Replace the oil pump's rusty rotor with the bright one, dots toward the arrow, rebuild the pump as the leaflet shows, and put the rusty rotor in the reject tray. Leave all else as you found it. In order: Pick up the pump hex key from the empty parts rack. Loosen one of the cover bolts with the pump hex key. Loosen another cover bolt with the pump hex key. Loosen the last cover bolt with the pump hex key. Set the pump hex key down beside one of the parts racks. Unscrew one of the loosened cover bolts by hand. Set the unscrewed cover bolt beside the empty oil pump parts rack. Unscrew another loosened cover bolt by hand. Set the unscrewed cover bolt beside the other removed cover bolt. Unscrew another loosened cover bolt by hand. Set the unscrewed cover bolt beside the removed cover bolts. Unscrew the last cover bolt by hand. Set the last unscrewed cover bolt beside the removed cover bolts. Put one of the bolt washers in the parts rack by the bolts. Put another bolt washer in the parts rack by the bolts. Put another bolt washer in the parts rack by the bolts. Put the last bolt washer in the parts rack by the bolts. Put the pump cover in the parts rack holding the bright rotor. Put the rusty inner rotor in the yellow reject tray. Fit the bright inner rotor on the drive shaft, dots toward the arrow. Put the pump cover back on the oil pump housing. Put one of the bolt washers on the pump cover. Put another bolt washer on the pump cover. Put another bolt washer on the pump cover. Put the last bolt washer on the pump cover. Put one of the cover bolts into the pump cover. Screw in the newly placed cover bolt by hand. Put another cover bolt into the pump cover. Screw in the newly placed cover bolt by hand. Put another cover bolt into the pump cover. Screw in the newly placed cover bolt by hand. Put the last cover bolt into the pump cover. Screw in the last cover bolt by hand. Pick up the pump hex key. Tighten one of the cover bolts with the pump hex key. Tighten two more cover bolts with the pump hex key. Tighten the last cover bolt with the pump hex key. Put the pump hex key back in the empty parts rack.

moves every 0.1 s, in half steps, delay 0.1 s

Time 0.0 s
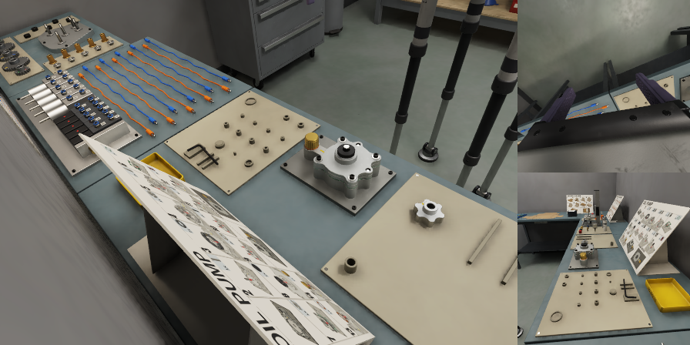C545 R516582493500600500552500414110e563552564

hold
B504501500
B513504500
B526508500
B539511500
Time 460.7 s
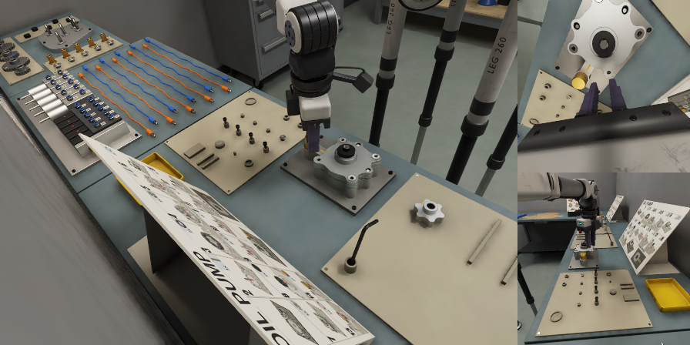C545 R515612376500600501502501400021e492549463

R558508438
R552514452498500500500
R543518466
R525524483
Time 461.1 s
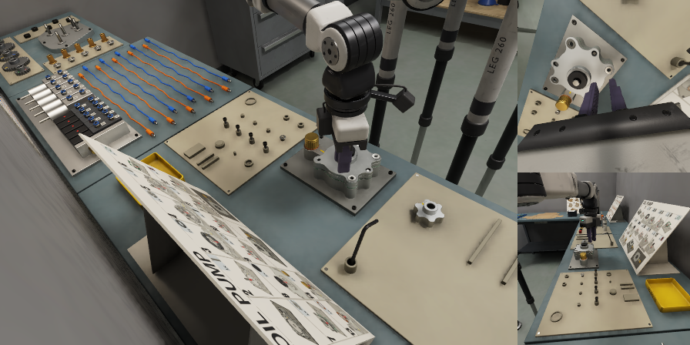C545 R527614363500600501502501400021e492549446

R510526496
R502518500
R500506500
hold
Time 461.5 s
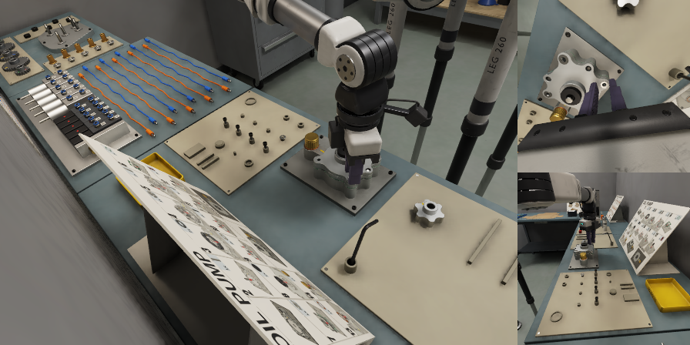C545 R530618361500600500502500400021e491551442

hold
R500502500500500500497
R500504500
R498504500500500500507
hold
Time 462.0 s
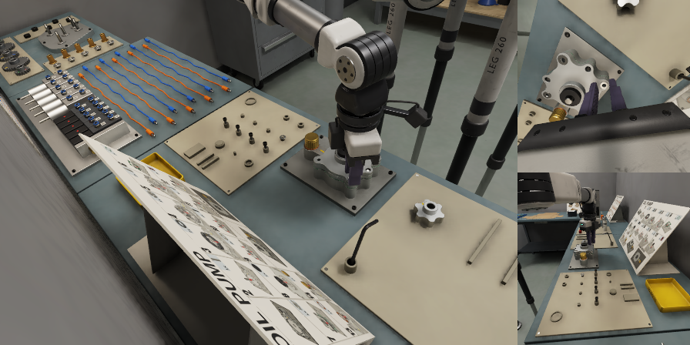C545 R530619360500600500502500400018e491551442

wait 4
R500502500
hold
R500502500
R500504500
hold
hold
R500504500500500500497
hold
hold
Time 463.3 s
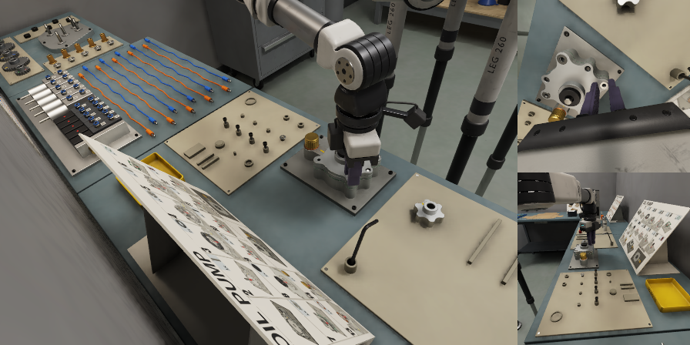C545 R530619361500600500502500400018e491552442

R500504500500500500497
hold
hold
hold
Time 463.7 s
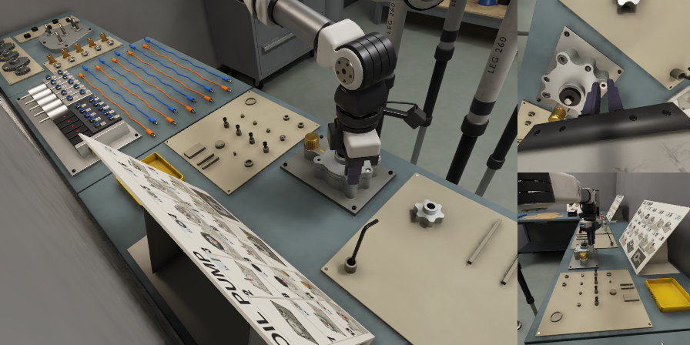C545 R530619361500600500502500400014e491552442

hold
R500486500
R496474502
R480470513
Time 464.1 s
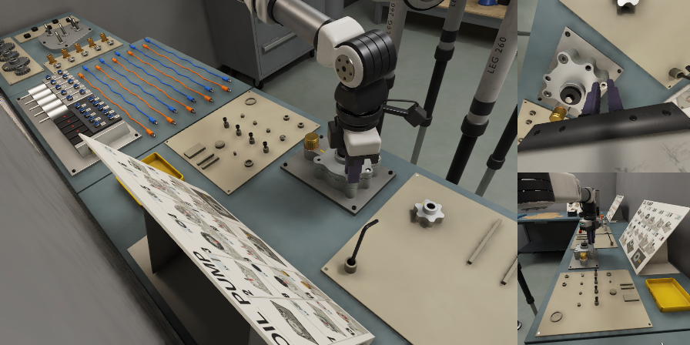C545 R530617361500600500502500400014e491551442

R461474525
R447482540
R444490550
R448498560
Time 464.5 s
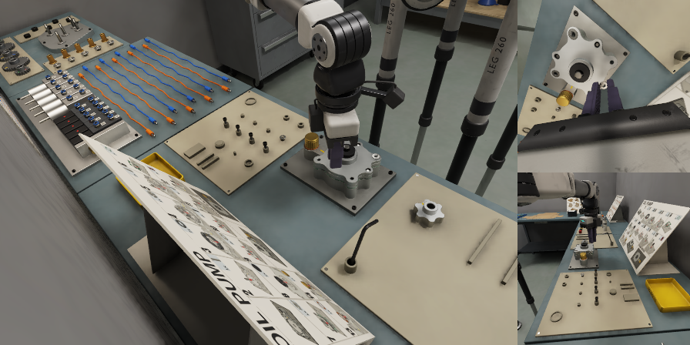C545 R521613367500600500502500400014e491549451

R456502566
R458504568
R460504567
R460504567
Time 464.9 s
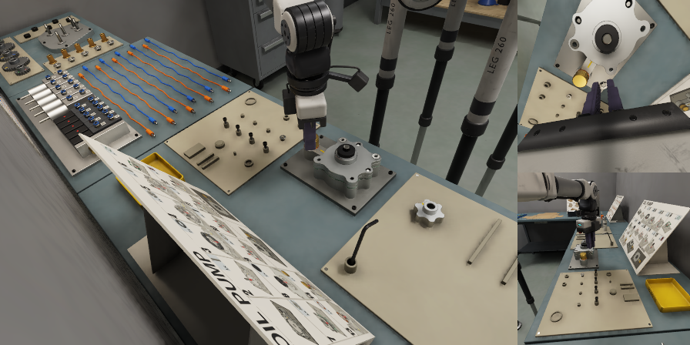C545 R511613381500600500502500400014e493549468

R460504569
R460510569
R462516567
R462522565
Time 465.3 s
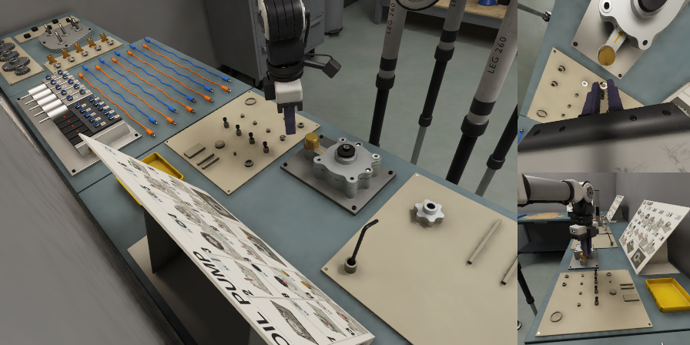C545 R502615397500600500502500400014e498551485

R460528565
R462528565
R464526561
R472530551
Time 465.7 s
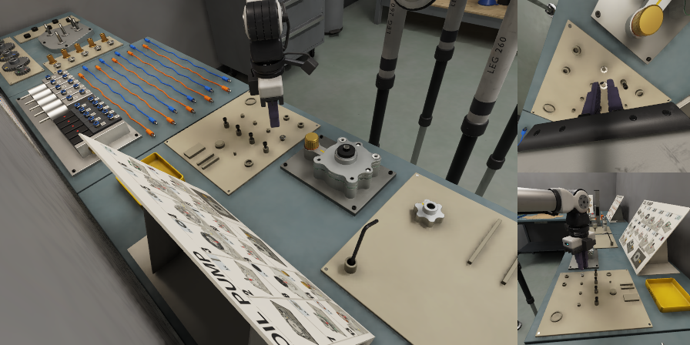C545 R494620411500600500502500400014e504554499

R479532539
R487532520
R494528506
R500518498
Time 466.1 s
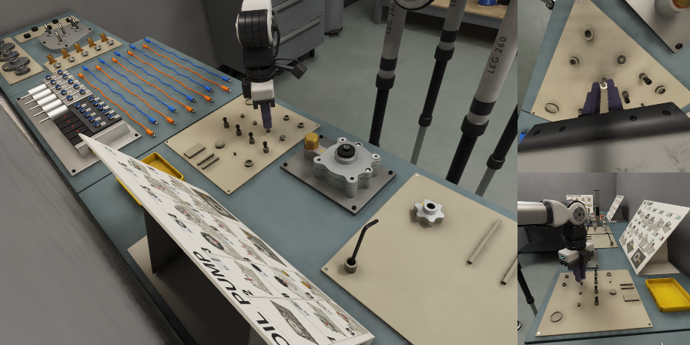C545 R490627418500600500502500400014e508558506

hold
R500500500
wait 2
R500504500
R500506500
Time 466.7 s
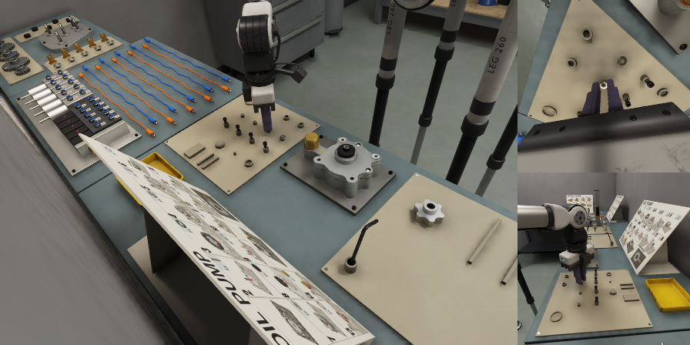C545 R490629417500600500502500400014e508559505

R500506500
hold
R498502500
R498502500
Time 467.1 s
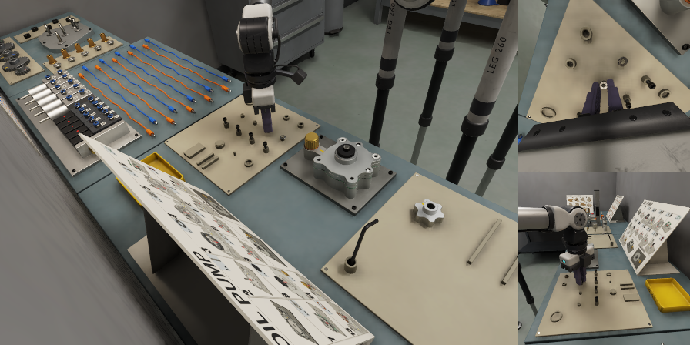C545 R490630417500600500502500400014e508559505

R500502500
hold
hold
R500500500500500498507
hold
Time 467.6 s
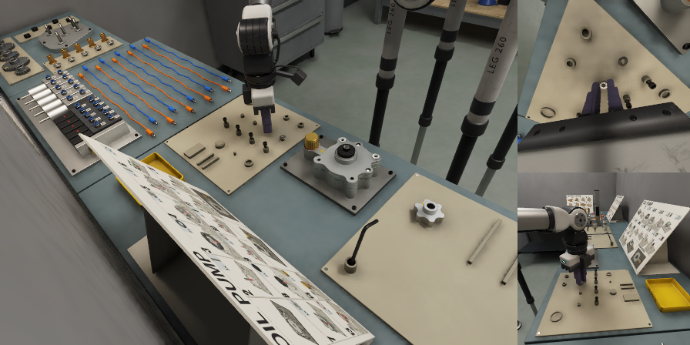C545 R490630417500600500502500400014e508559505

hold
hold
hold
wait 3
R500484500
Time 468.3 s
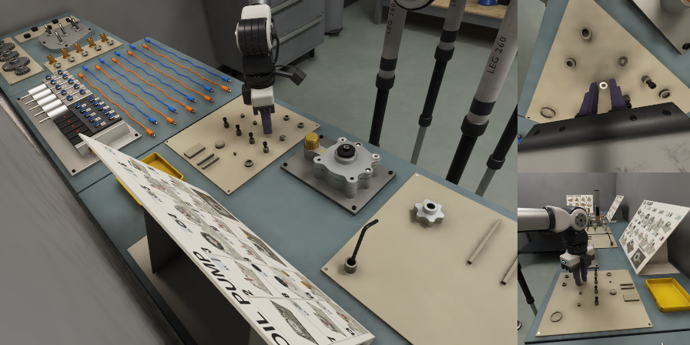C545 R490630417501600500502500400021e508559505

R506468496
R523460485
R543458470
R557460460
